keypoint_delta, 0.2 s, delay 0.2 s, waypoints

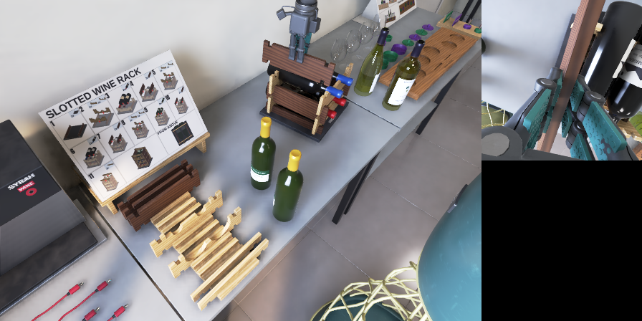R 191 581 930, 0 100 -1, 56 1 83, 12. Base. Camera 1708, 0 77 63, 100 0 0

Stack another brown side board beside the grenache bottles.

R522528511506500512494499492 B500500500
